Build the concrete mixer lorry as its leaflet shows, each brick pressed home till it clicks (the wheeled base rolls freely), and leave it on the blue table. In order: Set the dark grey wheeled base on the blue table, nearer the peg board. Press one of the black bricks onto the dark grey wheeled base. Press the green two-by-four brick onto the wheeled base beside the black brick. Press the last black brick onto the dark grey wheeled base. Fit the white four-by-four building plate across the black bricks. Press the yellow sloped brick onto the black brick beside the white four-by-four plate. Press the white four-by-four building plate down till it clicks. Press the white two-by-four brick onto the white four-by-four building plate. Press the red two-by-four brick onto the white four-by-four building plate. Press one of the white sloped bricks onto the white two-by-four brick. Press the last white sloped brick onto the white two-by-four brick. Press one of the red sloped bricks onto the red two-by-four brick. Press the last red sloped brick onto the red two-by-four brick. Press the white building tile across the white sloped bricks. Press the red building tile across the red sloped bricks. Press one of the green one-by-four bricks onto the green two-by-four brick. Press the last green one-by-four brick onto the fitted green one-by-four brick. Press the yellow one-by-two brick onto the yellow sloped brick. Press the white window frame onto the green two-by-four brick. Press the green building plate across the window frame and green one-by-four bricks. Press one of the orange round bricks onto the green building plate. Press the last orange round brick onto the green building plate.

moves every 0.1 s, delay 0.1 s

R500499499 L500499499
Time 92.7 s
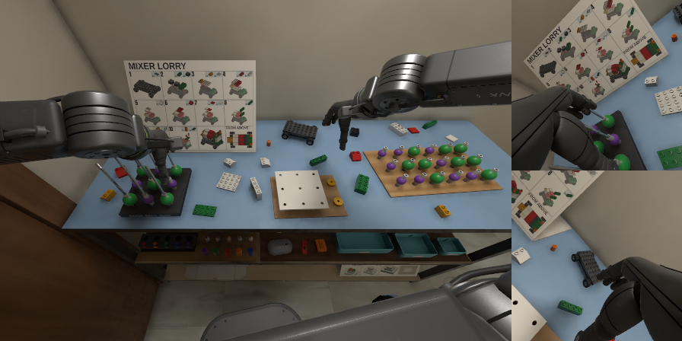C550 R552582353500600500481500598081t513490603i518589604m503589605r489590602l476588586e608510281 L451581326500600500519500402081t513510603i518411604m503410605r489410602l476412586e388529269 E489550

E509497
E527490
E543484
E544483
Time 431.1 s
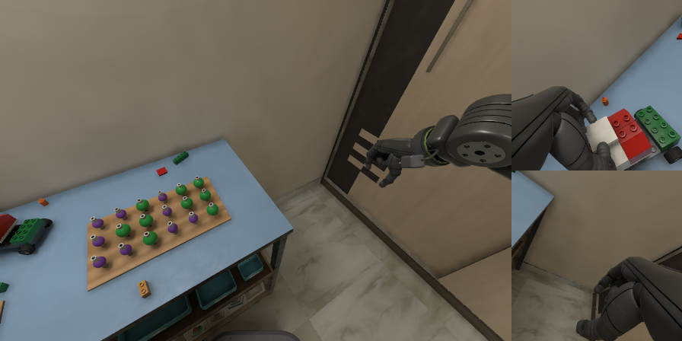C546 R569579327501600500483500598026t513513605i513566605m505537562r492533556l482533550e629551255 L330603310533594497516492402018t514483591i514443592m505463556r492465550l482466545e372553237 E500546

L500505499
L501505499
L501504499
L501504499
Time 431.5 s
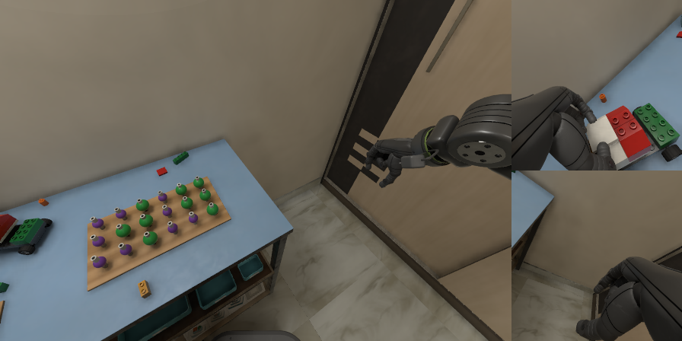C546 R569579327501600500483500598026t513513605i513566605m505537562r492533556l482533550e629551255 L330605310535594496516489402018t514483591i514443592m505463556r492465550l482466545e372553241 E500546

hold
hold
hold
Lt499497499
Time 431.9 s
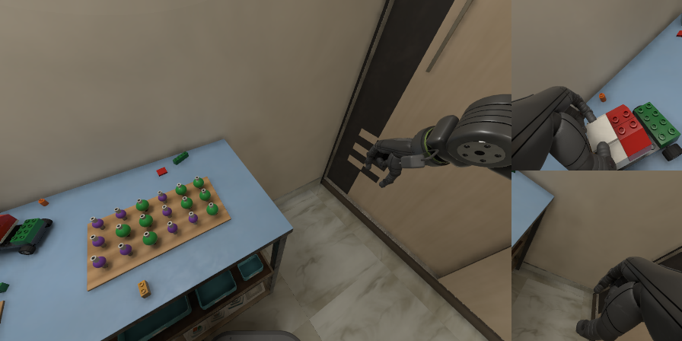C546 R569579327501600500483500598026t513513605i513566605m505537562r492533556l482533550e629551255 L330606310535594496516489402017t514483590i514443591m505463556r492465550l482466545e372553241 E500546

Lt499498500
L500499499t500499500i500501500
L500498500t500501500i500499500
Lt500502500
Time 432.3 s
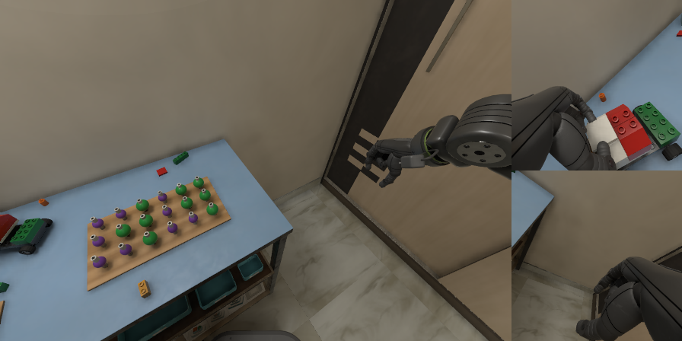C546 R569579327501600500483500598026t513513605i513566605m505537562r492533556l482533550e629551255 L330606310535594495516489402017t514482590i514442591m505463556r492465550l482466545e372553241 E500546

L501497499t500503500i500498500
L503493498t500503500i500497500
L505488496t499504500i499495500m500500501r500500501l500500501
L505489497t499501500i499495500m500501503r500500502
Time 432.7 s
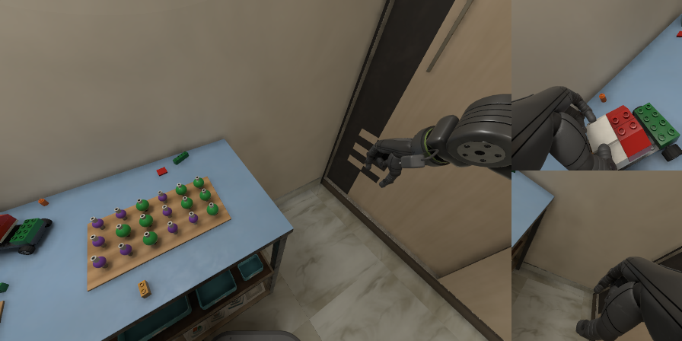C546 R569579327501600500483501598026t513513605i513566605m505537562r492533556l482533550e629551255 L331605310535594496516489402022t514485590i514440591m505463556r492465550l482466545e372553240 E500546

Lm500501504r500500503l500500502
Lm500500504l500500502
L501498499m500500503
Lr499500502l500500501
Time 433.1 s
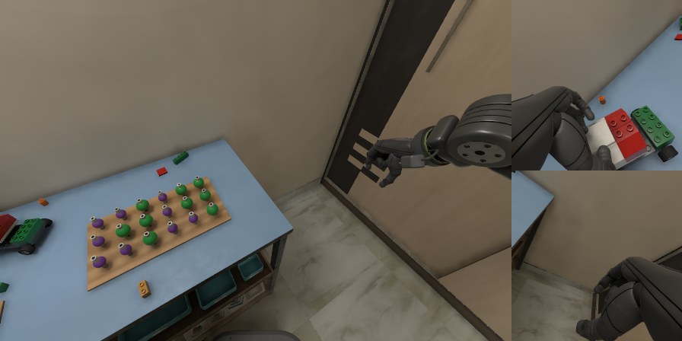C546 R569579327501600500483500598026t513513605i513566605m505537562r492533556l482533550e629551255 L331603309535594496516489402024t513486590i513436591m505463561r492465553l482466548e372553238 E500546

Ll500500501
hold
Lr500501501
L501499499500500503500t501495500i501506500l500501501
L501499499501500510500t501489500i501511500
L502499499502499516500t501489500i501512500
